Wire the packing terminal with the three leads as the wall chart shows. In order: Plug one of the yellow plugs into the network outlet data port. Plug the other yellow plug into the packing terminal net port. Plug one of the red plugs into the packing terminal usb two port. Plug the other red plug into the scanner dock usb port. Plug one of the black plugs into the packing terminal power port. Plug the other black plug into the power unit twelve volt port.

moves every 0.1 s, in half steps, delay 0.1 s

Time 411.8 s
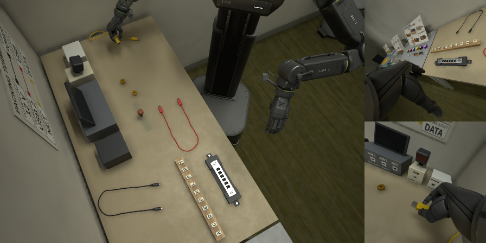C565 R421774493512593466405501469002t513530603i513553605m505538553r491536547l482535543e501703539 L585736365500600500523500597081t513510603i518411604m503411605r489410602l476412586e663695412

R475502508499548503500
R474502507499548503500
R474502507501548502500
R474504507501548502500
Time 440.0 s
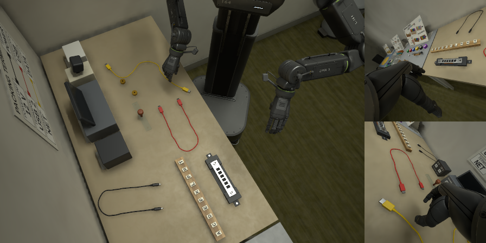C565 R488776441500600500448500415023t513514604i513564606m505536563r492533556l482533550e487706532 L585736365500600500523500597081t513510603i518411604m503411605r489410602l476412586e663695412

R376480542498516501500
R373484541501516502500e438440517
R375486540501516502500
R378490541501516502500
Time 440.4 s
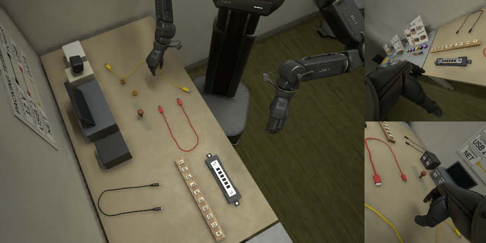C565 R469773448500600500441500419023t513514604i513564606m505536563r492533556l482533550e477696536 L585736365500600500523500597081t513510603i518411604m503411605r489410602l476412586e663695412

R382494541500516500500
R388496539498516501500
R393498539499516503500e465462500
R396502537499516503500
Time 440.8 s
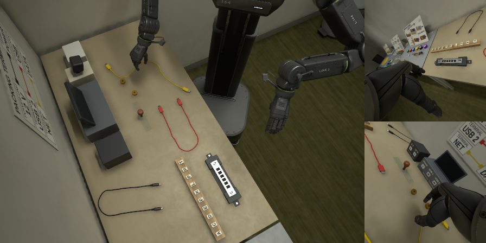C565 R450772454501600499434500425023t513514604i513564606m505536563r492533556l482533550e471689536 L585736365500600500523500597081t513510603i518411604m503411605r489410602l476412586e663695412

R398506536501516502500
R395508535500516500500
R395512535500514500500
R394516538501516502500
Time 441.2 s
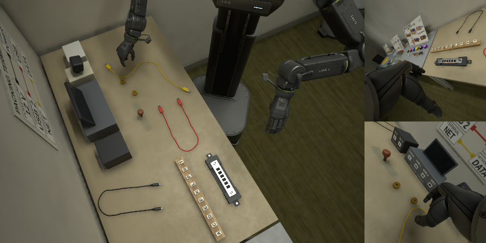C565 R434773459501600500428500430023t513514604i513564606m505536563r492533556l482533550e465685535 L585736365500600500523500597081t513510603i518411604m503411605r489410602l476412586e663695412

R397520539499516503500
R403520537499514503500
R410516533501514502500
R426512528501510502500
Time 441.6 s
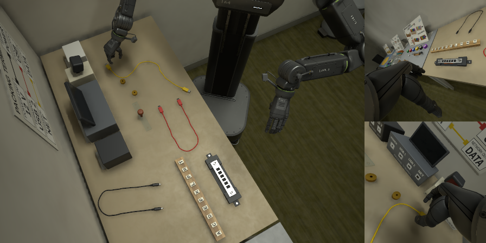C565 R418776465500600499423500436023t513514604i513564606m505536563r492533556l482533550e460684531 L585736365500600500523500597081t513510603i518411604m503411605r489410602l476412586e663695412

R443508522501510502500
R464504514
R482500509
hold
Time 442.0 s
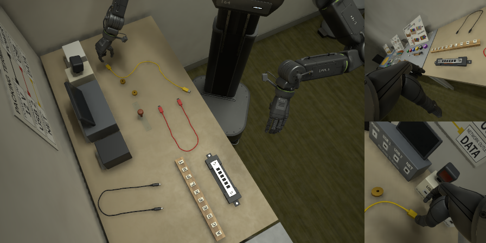C565 R409778468500600500420500440023t513514604i513564606m505536563r492533556l482533550e458683529 L585736365500600500523500597081t513510603i518411604m503411605r489410602l476412586e663695412

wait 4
R503498501
hold
hold
R503498501
hold
hold
